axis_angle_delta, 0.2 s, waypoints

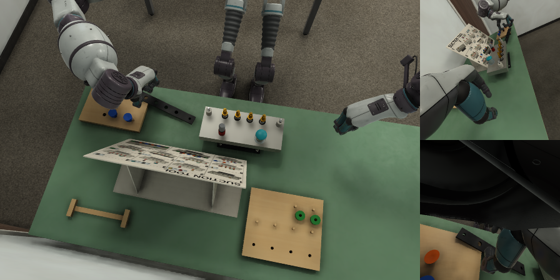R 584 -311 865, 0 0 -100, -95 30 0, 25, tips 24 27 133, 25 90 135, 9 54 93. L 629 352 942, 0 0 -100, -43 90 0, 17, tips 21 -32 153, 23 -84 155, 8 -55 93. Base. Camera 1052 36 1772, -35 -10 -93, -19 98 -3

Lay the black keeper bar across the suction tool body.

right position: 0.7 2.4 0.3; rotation: -0.02 -0.11 0.99 0.6; thumb: 0.0 0.0 0.0; index: 0.0 0.0 0.0; middle: 0.0 0.0 0.0
left position: 0.0 0.0 0.0; gripper: 1.7; thumb: 0.0 0.0 0.0; index: 0.0 0.0 0.0; middle: 0.0 0.0 -0.1
base: 0.0 0.0 0.0
